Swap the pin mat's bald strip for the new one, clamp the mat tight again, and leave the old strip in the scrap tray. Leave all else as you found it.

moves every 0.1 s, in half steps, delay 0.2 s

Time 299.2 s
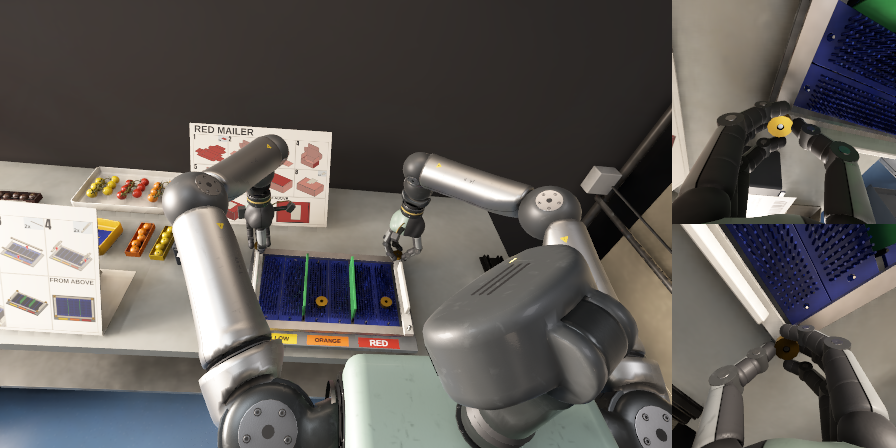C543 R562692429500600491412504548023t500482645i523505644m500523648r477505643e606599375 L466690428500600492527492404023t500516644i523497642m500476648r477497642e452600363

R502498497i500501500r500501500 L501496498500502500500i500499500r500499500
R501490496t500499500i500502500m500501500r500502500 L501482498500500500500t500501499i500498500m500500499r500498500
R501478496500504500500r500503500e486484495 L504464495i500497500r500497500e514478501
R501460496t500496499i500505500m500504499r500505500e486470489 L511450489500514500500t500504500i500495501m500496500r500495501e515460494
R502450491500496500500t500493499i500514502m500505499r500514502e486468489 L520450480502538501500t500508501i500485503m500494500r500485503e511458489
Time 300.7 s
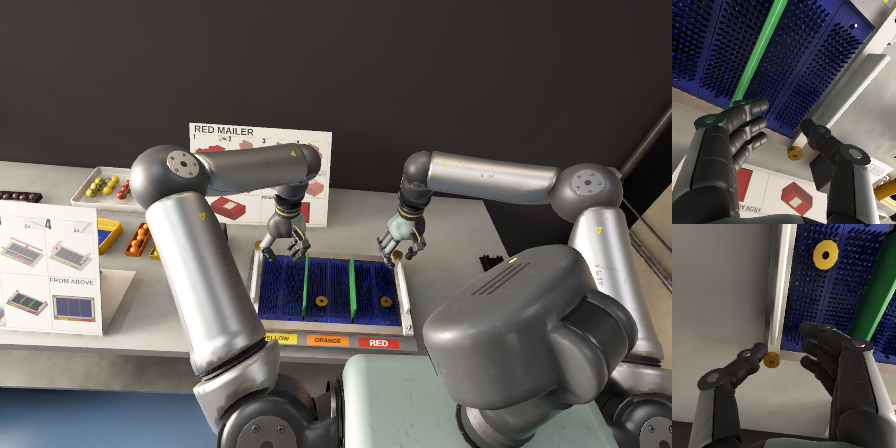C543 R557679413504600496404503471039t500471645i523526646m500528647r477527647e609582368 L485679410495600500407495463039t500528645i523474646m500472647r477473646e449582352

R488498453500434503500 L544498458498594496500e491506498
R486498452500432503500 L544498458498594496500e500494497
R486500452500434503500 L544498458500592497500e508486496
R488500450500432503500 L544498456498596499500e505502504
R488498456499436504500 L543496457497594498500e505506506
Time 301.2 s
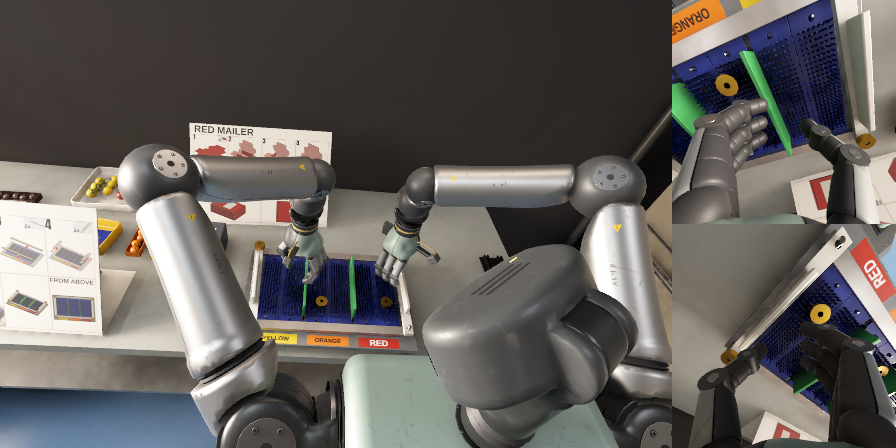C543 R553679400503600500441502419039t500471645i523527646m500528647r477527647e612576364 L496679399498600502413498549038t500528645i523473646m500473647r477473646e447580350

R488500460498442503500 L542498462497592498500
R491504466499452502500 L538500466498582499500
R493508472499462502500 L534500468497570500500
R497510480499474502500 L525502477497552500500
R499510489500486500500 L514504485500530500500
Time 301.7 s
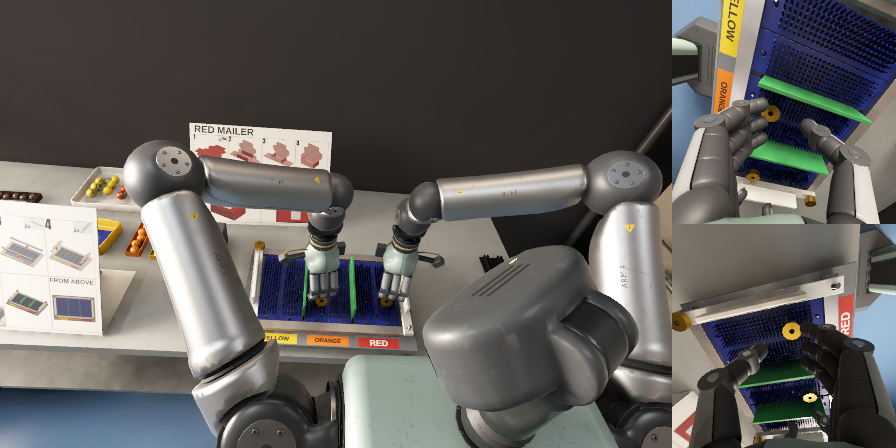C543 R550680390501600500488500401039t500471645i523527646m500528647r477527647e612571361 L506679389500600501473499596038t500528645i523473646m500473647r477473646e449578350

R499508494 L506504492500512500500
R500502497
L501498498500500500500
hold
R502500497t500502500i500499500m500498500r500498500 L502500497t500499500i500501500m500502500r500501500
R502510497t500503499 L502512497t500498500
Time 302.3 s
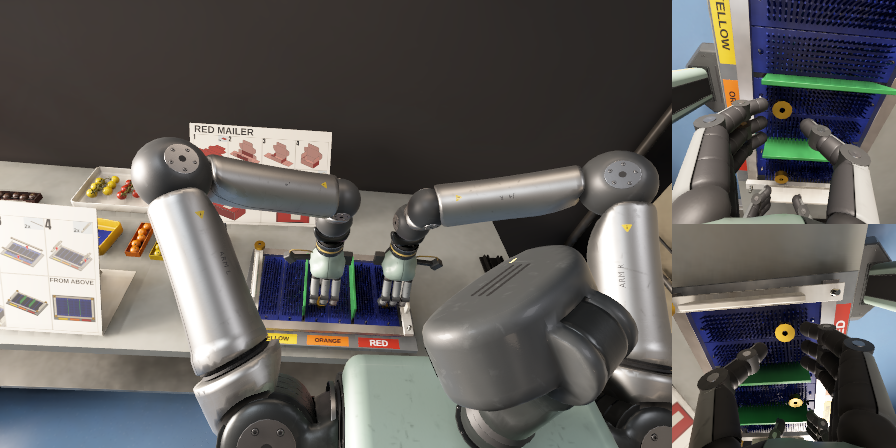C543 R549682388500600500501500400039t500471645i523527646m500528647r477527647e612572361 L510680386500600500500500600038t500528645i523473646m500473647r477473646e451578351

R502524497t500510497i500495499m500495499r500495499 L501524496t500490498i500505499m500505499r500505499
R502536497t500501500i500501500m500499500r500499500e490516513 L501534496t500499500i500499500m500501500r500500501e505514514
R503540500t500506498i500497499m500496499r500496499 L501538496t500493498i500504499m500504499r500504499e506516515
R501532498t500497502i500501501m500501501r500501501 L502532497t500503501i500499501m500499500r500500501e505516514
R502522497t500497501 L502522497t500503501
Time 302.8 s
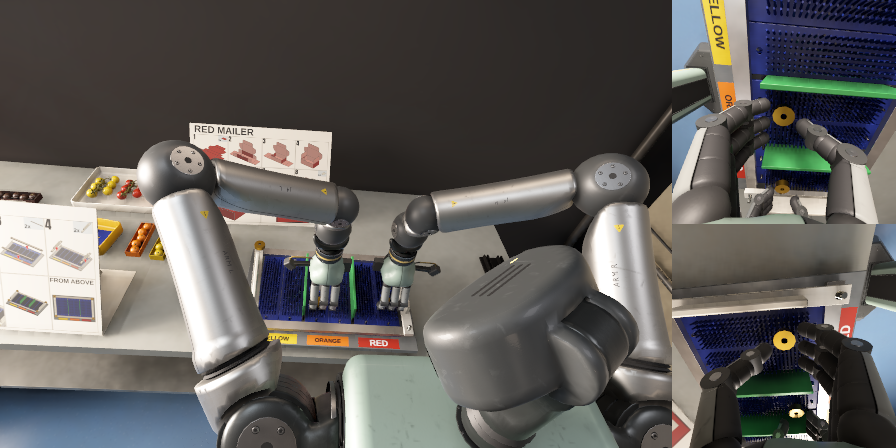C543 R549687387500600500500500400030t500477643i523524646m500524646r477524646e611574363 L510685385500600500499500600030t500523644i523476646m500476646r477475646e452580353

R502510497 L502510497
Rr500501500 Lr500499500
R501498498 L500498497
hold
hold
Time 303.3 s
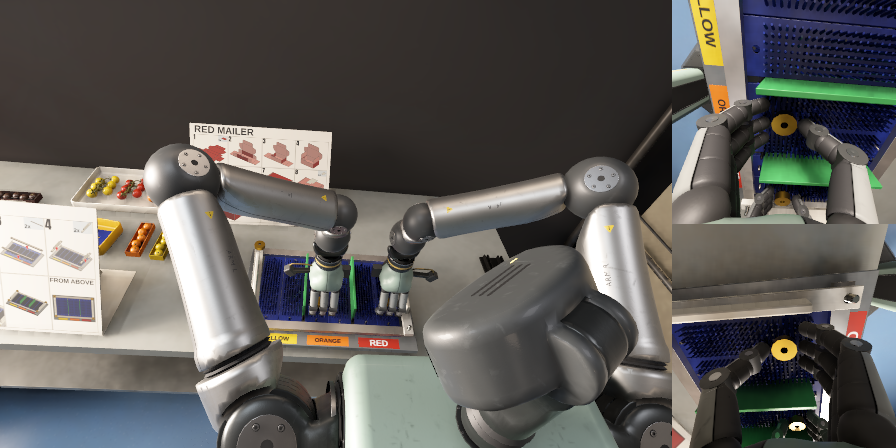C543 R550692387500600500501500400034t500474645i523525647m500525647r477524647e610577365 L510690385500600500499500600033t500526645i523475647m500476646r477475647e452582355

hold
hold
R500500500
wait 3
Rt500503501i500496500m500495500r500496500 Lt500497500i500504500m500503500r500504500
Rt500504501i500495500m500494500r500495500 Lt500495500i500505500m500504500r500505500
Rt500505500i500495500m500494499r500495500 Li500505500r500505500
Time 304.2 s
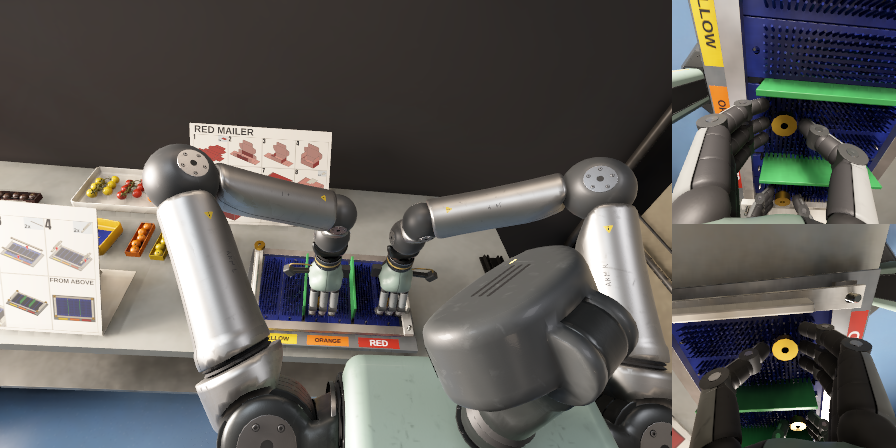C543 R549692387500600500501500400034t500474645i523525647m500525647r477525647e610577365 L510690385500600500499500600033t500526645i523475647m500476646r477475647e452582354

Rt500506500i500495500m500497500r500495500 Lt500495500i500505500m500504500r500505500
R501498498t500506500i500495500m500500499r500495500 Lt500501500i500505500m500504500r500505500
Rt500508498i500497499m500495499r500497499 Lt500499500i500501500m500499500r500501500
Rt500521490i500491496m500486495r500491496 Lt500485495i500506498m500507498r500506498
Rt500531482i500485493m500478492r500485493 Lt500471486i500513494m500514495r500513494
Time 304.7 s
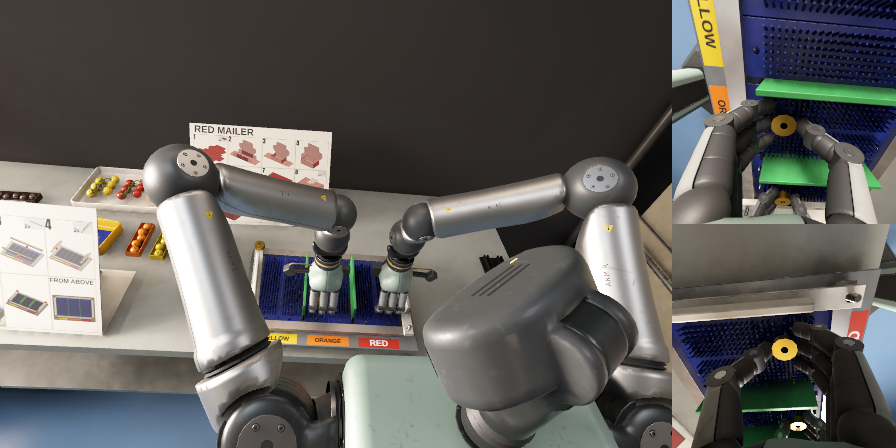C543 R549692388500600500501500400025t500479646i523519647m500521647r477518647e610577365 L510690385500600500499500600026t500522645i523482647m500479647r477481647e452582354

Rt500525486i500488495m500479492r500488495 Lt500464479i500518492m500521492r500518492
Rt500521490m500473491 Lt500471483i500513494m500524490r500513494
R501492496t500515493i500498500m500470489r500498500 L501490498t500479489i500507498m500532488r500507498
R501480496t500514494i500500501r500500501 L501474498t500487495i500501501m500532490r500501501
R502464497500498500500t500512495m500470489 L502454497t500491497i500498502m500530491r500498502
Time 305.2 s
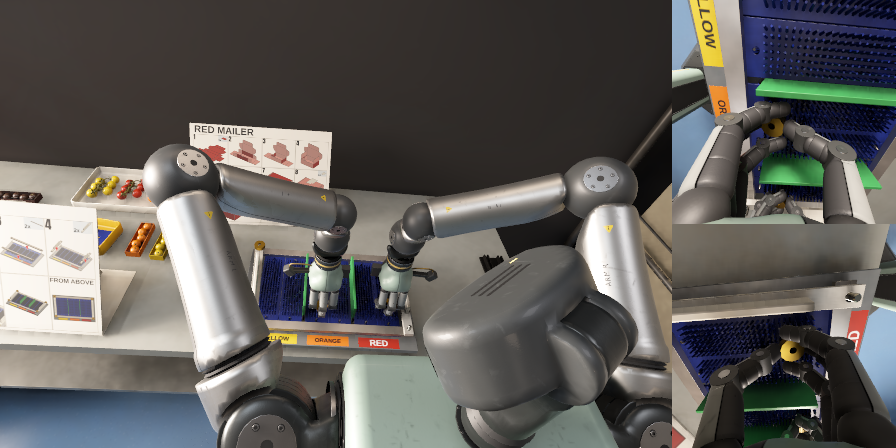C543 R549692388500600500501500400021t500489641i523504641m500528648r477504641e610577365 L510690385500600500499500600020t500506638i523499639m500468648r477498640e452582354

R504454495500494500500t500511496i500501501m500475492r500501501 L502436497t500493498i500496502m500528492r500497502
R506456492500480500500t500509497i500502501m500477493r500502501 L495436496500490500500t500496499i500495502m500524493r500495502
R509470484500458500500t500507498i500503502m500478494r500503502 L483454492500472500500t500499500i500494503m500521494r500494503
R515484481500440500500t500505499i500504502m500480495r500504502e505474481 L465476486500452500500t500501501i500493503m500518495r500493503e471496475
R517494478498428499500t500504499i500505502m500482495r500505502e503474480 L452490481500430500500t500501501i500494503m500516496r500494503e456506472
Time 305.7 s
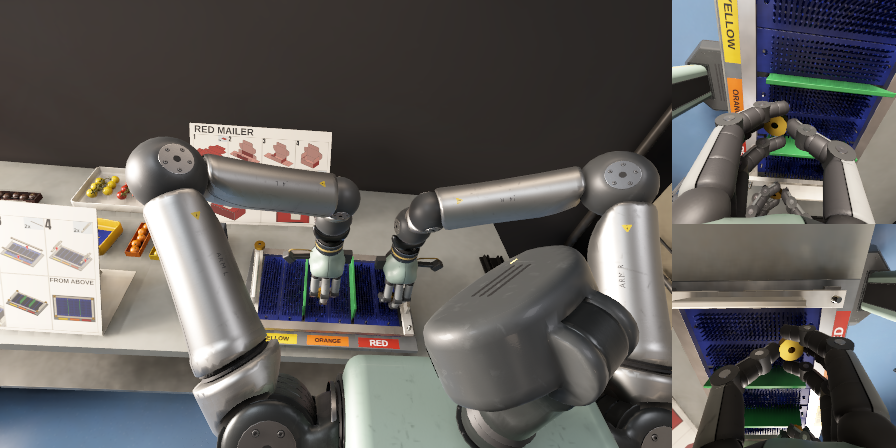C543 R550683386500600500512500401022t500487643i523506642m500527648r477505642e612572361 L509677385500600500494500600022t500511643i523495642m500472648r477496642e450577349

R517496475498422499500t500502499i500505501m500484495r500505501 L441496478498418499500t500499500i500495502m500513497r500495502e449516468
R517498475498420499500t500501499i500505501m500486496r500505501 L438498475500412500500t500498499m500511497r500496501e446520466
R518498476500420500500t500501499i500504501m500488496r500504501 L437498474499410502500t500498499i500497501m500509498e447522464
R520500477500420500500t500504499i500502501m500486496r500502501 L438500475499412502500t500498499m500508498r500497501e449524461
R521498476500420500500t500510497i500499500m500485495r500499500 L438498475500410500500t500496498m500510497r500499500e450526457
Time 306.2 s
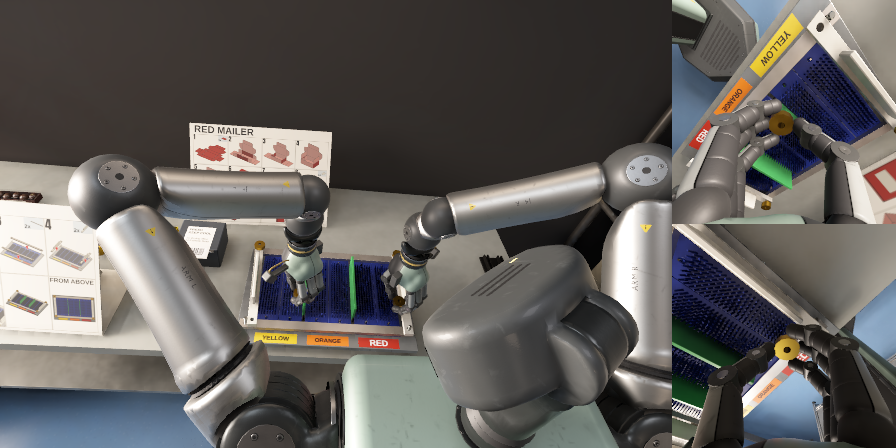C543 R554682380501600500574499433023t500482645i523512645m500523648r477512645e613565356 L494675380501600500429500571024t500519645i523488645m500477647r477488645e437579340

R519498475500420500500t500517493i500495498m500482494r500495498 L438498475502408501500t500493498i500501500m500510497r500501500e453526456
R518498476501420498500t500518493i500494498r500494498e514496495 L438498475500410503500t500491497i500502499m500511497r500502499e457526457
R520498477501420498500t500516494i500496499r500496499e520502500 L440498477499412502500t500489496i500503499m500512496r500503499e460530457
R520500477498426499500t500513495i500499500m500484495r500499500 L446500479499418502500e465528460
R517500481500434500500t500509497i500501501m500484495r500501501 L455506480500430503500i500502499m500513496r500502499e473526469
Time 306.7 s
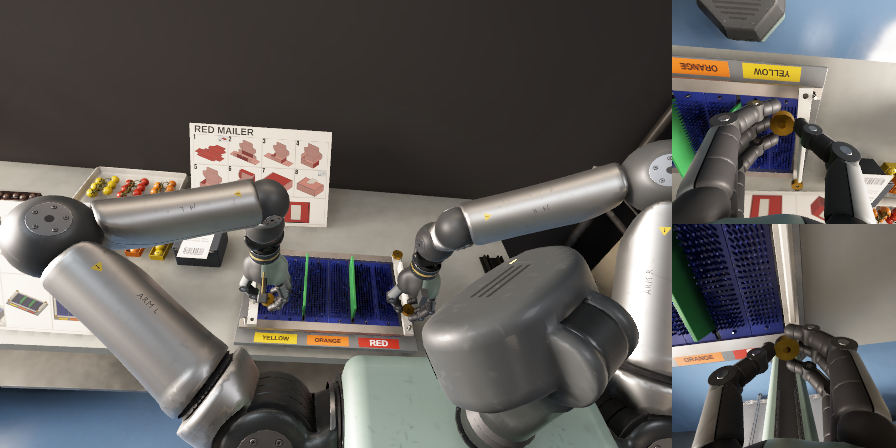C543 R559681374501600501600499504022t500483644i523509644m500523648r477508644e616561351 L476675374501600501400501492023t500519645i523488646m500478647r477488645e423586327

R513498483500446500500t500506498i500503501m500485495r500503501 L467514484502450501500t500491497e480524477
R511498486500462500500t500504499i500504502m500486496r500504502e507500498 L483522492500474500500r500501500
R506498492500478500500t500503499i500504501m500487496r500504501e510508507 L495520496
Ri500503501m500488497r500503501 L501508498500498503500m500514496
Rt500504499m500489497
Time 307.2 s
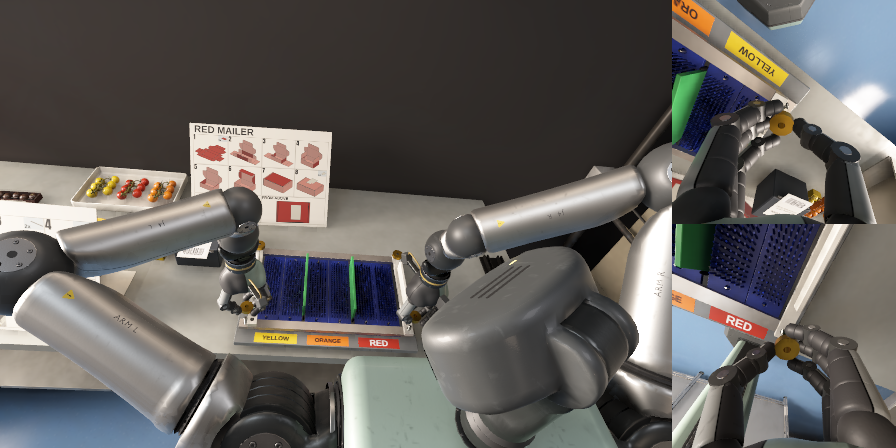C543 R562681370500600501587499550023t500482645i523511645m500523648r477510645e619559349 L466679370501600501415501447023t500518645i523490644m500478647r477490644e415594319

R502498497500500500500t500505498m500487496
Rt500507498
Rt500508497
R501502498t500509497i500499500m500487496r500499500 L503500500t500493498i500499501m500513496r500499500
R501504498 L501504498
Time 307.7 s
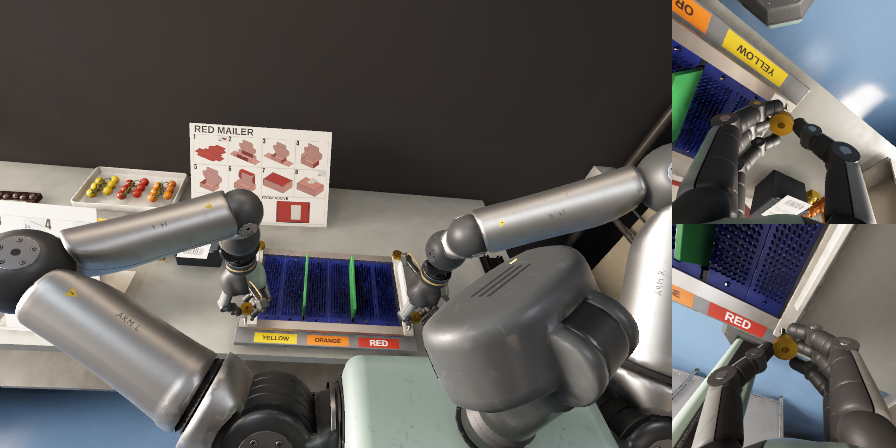C543 R563681370500600501584499554023t500480645i523513645m500521647r477513645e620559349 L466680370500600501416500446023t500518645i523490644m500478647r477490645e415594319

R501506498 L500506497
R500506497 L501506496
R500508497m500488497 L501506496
R500508497t500508498 L500506497t500493498
R502506497t500507498 L500506497m500512496
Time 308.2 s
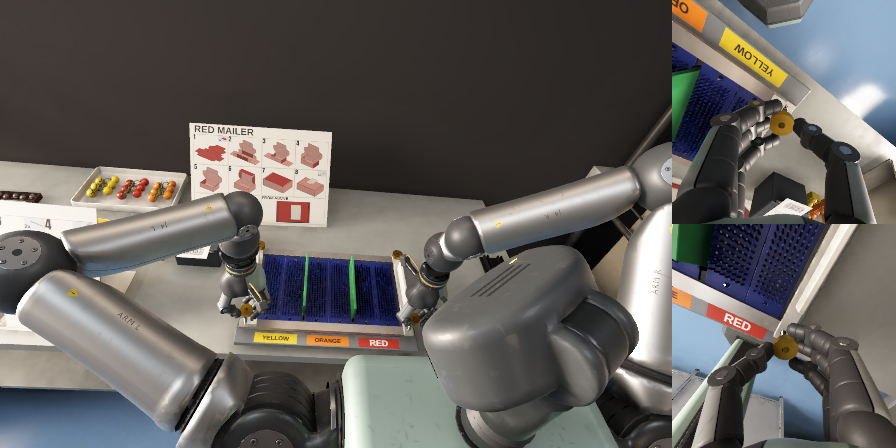C543 R562683370500600501585499553023t500481645i523512645m500521648r477512645e619560350 L466682370500600501416500447023t500519645i523489645m500478647r477489645e415595320

R502506497t500506498i500501500m500489496r500501500 L500506497t500494498
R502508497t500505498 L501506496
R500506497t500504498i500502500m500490497r500502500 L501504496i500499500r500499501
R500506497 L501504498
R501506498t500508498i500499500m500488497r500499500 L501506498
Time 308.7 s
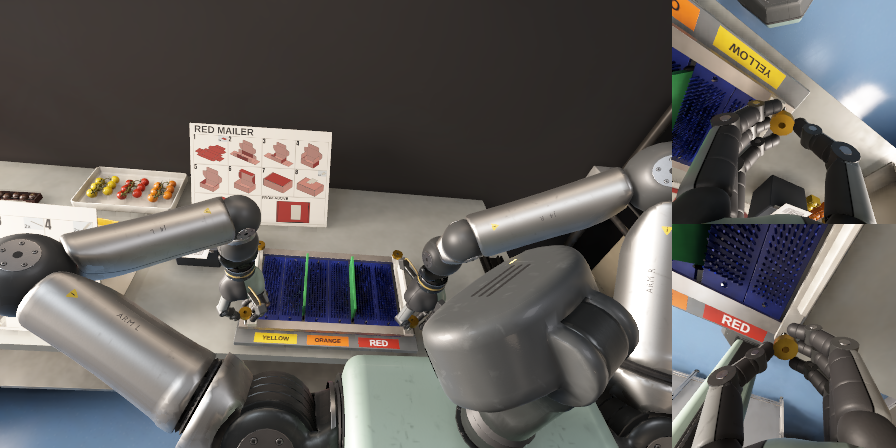C543 R562686370500600501585499553023t500480645i523513645m500521648r477512645e618562352 L466684370500600501416500446023t500519645i523489645m500478647r477489645e415596320

R504506498t500512496i500497499m500486496r500497499 L501504498
R504504495t500516494i500495498m500484494r500495498 L501502498
R504504495t500515495i500496499r500496499 L502502501
R504504495t500512496i500499500m500486495r500499500 L500504500
R502504497t500509497m500486496 L500504500
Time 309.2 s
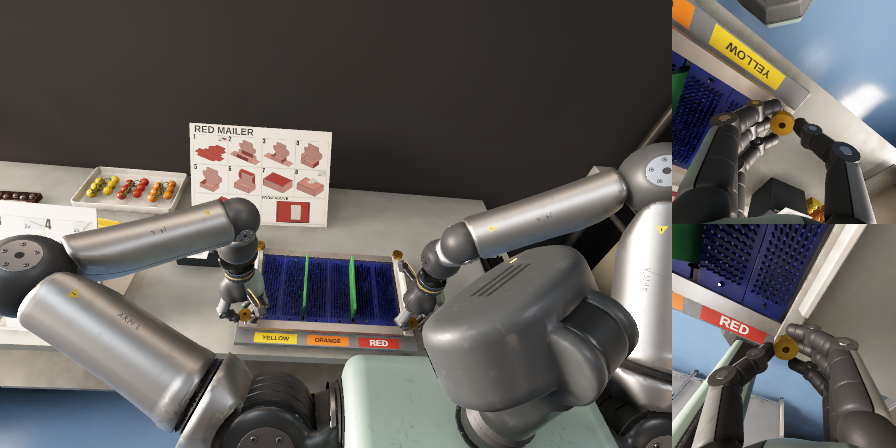C543 R562687369500600501585499553022t500482645i523511644m500522648r477510644e618563353 L465686370500600501416500447023t500519645i523488645m500478647r477488646e415597320

R501504498t500505498i500502501m500486496r500502501 L501504498
R501498498t500503499i500504501m500488496r500503501 L501498498
Rt500503499m500488497r500504501
Lm500510497
hold
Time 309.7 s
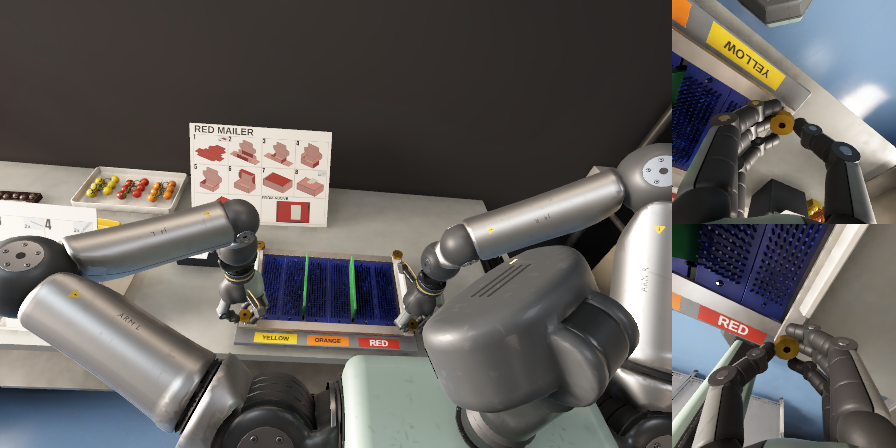C543 R562688369500600501585499553023t500482645i523512645m500522648r477511645e617563354 L465687370500600501415500447023t500519645i523488645m500478647r477489646e414597320

hold
hold
Rm500487496
R501500498t500509497i500498499m500486495r500498499
R503500500 L502500501
R503500500m500486495 L499502502
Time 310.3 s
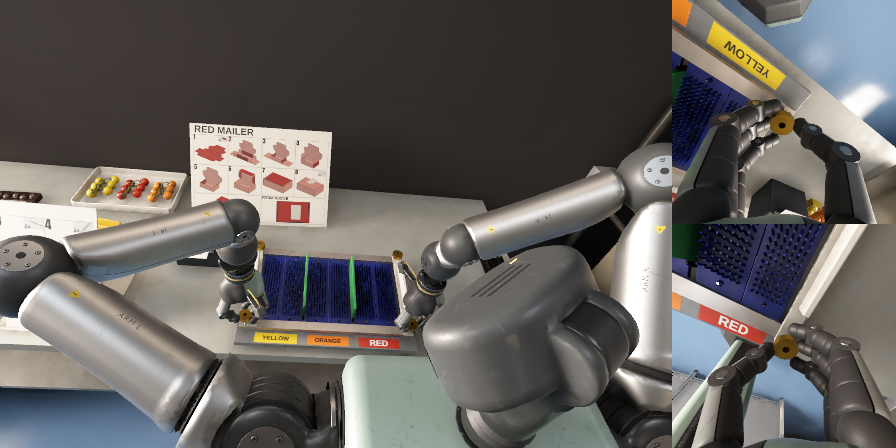C543 R562688369500600501585499553023t500481645i523514645m500522648r477513646e617563353 L465687370500600501415500447023t500519645i523488645m500478647r477489646e414597320

R501502498t500510497m500486495r500498500
Ri500499500 L498502499
R501502498
R501502498t500509497m500487496 L500500497r500497501
R503502500t500507497i500501500m500488496r500501500 L502500497
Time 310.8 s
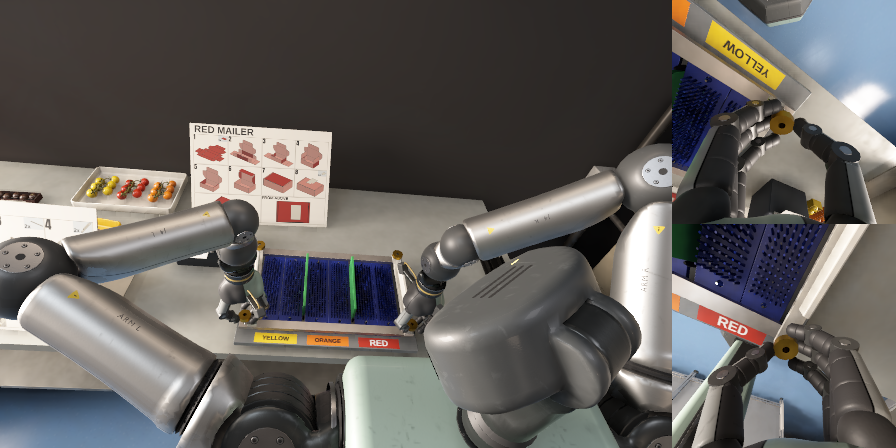C543 R562689369500600501585499553023t500481645i523512645m500522648r477511645e617564354 L465687370500600502415501447023t500519645i523488645m500478647r477489645e414598320

Rt500506498i500501501
R502500497t500505499i500502501m500489497r500502501 L504500498m500512496r500498500
R502502497t500506498i500501501m500487496 L504500498
R501502498t500507498r500501500
R501502498t500506498m500489497 L504500501t500492497i500501499m500513496r500499500
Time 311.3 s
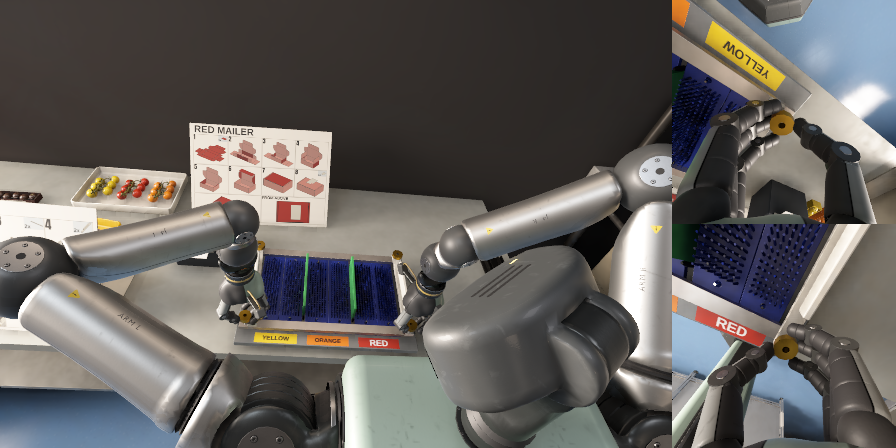C543 R562689370500600501585499553023t500481645i523513645m500522648r477511645e617564354 L465687370500600502416501447023t500519645i523488645m500478647r477489646e414598320

Lt500491497
R502502497i500501500m500490497r500501500 L503500502t500490497i500502500
L500500503i500501500m500514496
Rm500489497 Lt500489496i500501500
R501502498t500507498i500499500m500487496r500499500 L500500500t500490497m500512497
Rt500508498m500486496 Lt500491497r500497501
L500500500t500492497i500499500
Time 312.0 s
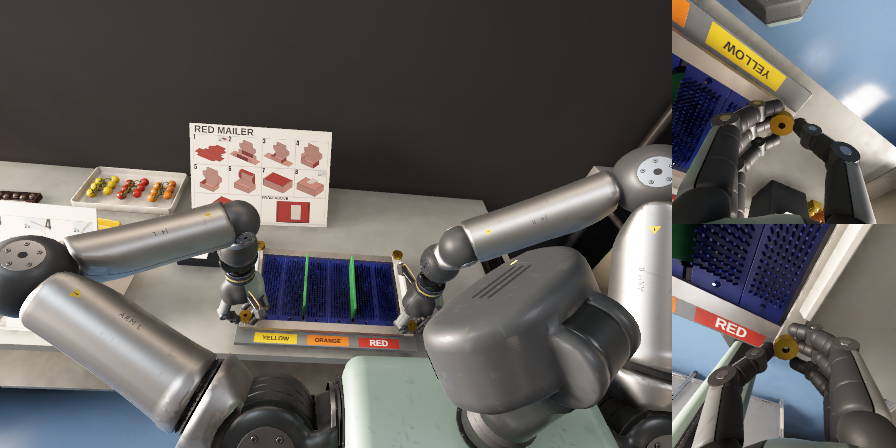C543 R562690370500600501585499553023t500481645i523514646m500522648r477513645e617564355 L465688370500600501415501447023t500518645i523490645m500478647r477490645e415598321

Rm500488497 Lt500493498m500511497
Rt500506498m500489497 Lt500494498r500497501
Rt500504498i500501500m500490497r500501500
R501502498500508500500i500502500 L500502500500508500500m500512497
R498500499500520500500t500504499r500502501 L500504500500520500500m500513496
R497500500502538501500t500506498i500500499m500488497r500501500 L500504500500536500500
R497500500502554501500t500510497i500497499m500486496r500498500 L500504500500554500500t500493498
R497500500500576503500t500512496i500496499m500484495r500496499 L500504500499578502500t500491497i500501500m500513496r500502499e504494505
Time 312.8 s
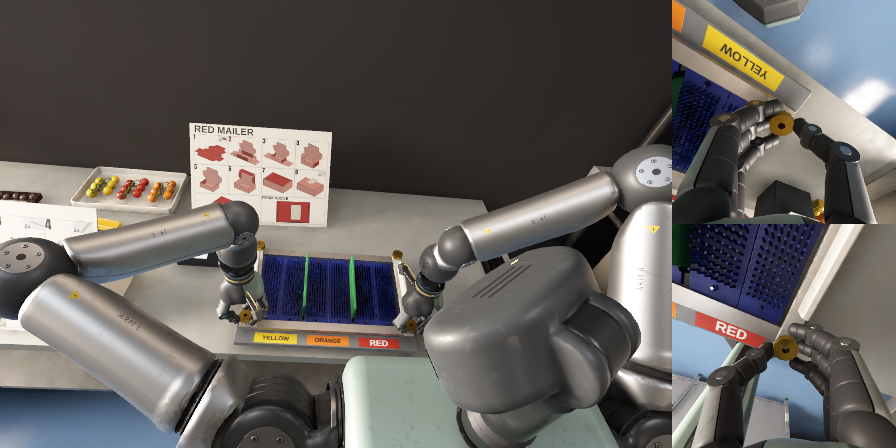C543 R562690370500600501587499549023t500481645i523514646m500522647r477512645e617565355 L465688370500600502413501451023t500518645i523489645m500478647r477489645e414598320

R499500502500600503500t500512496e511514511 L500504500499600502500t500489496i500502500m500514496r500504499
R500500503502612504500t500510496m500486496r500498499 L502502501499612502500
R502500501502616504500t500508497i500501500m500487496r500501500 L502502501499616502500e502492504
R502500501502614504500t500505498i500502501m500488497 L503504500502614501500t500490497m500512497
R502500501500614503500t500504499i500503501r500503501e509516512 L503504500502616501500t500492497i500499500r500499500
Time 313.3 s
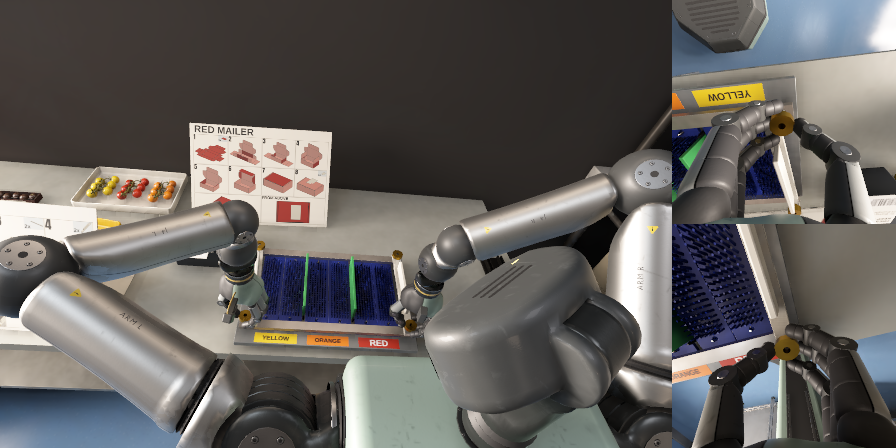C543 R562690370500600501598500482022t500482645i523511645m500522648r477510645e619568358 L465688371500600502402500518023t500519645i523490645m500478646r477489645e415597320

R503500500500614503500 L501502498500616503500t500493498m500512497
R503500500502614504500t500506498i500501500 L501504498500614503500e508488506
R503500500502614504500t500506498 L504504498499614502500m500512497
R503500500502614504500e508516509 L504502498500616503500
R501502498500614503500 L504502498502616501500m500514496
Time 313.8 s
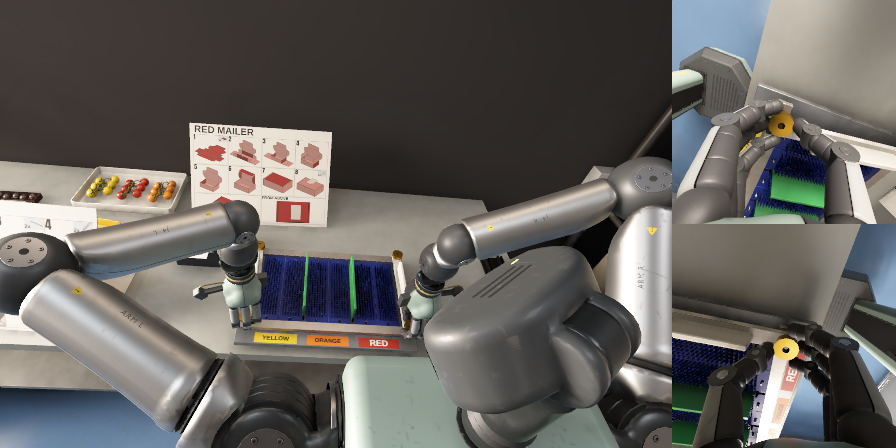C543 R562690371500600502529501404023t500481645i523513645m500522648r477512645e624573361 L465688371500600502470498595023t500518645i523490645m500478647r477490645e415596321

R502502497500612503500e506516509 L502502497500614500500m500513496
R502500497502614504500t500507498m500487496 L502504497499616502500
R502500497503614502500t500508497r500499500 L502502497500616503500e505492504
R502502497500614503500t500509497i500499500 L502502497500616503500
R502502497500616503500e507516508 L501502496500616503500
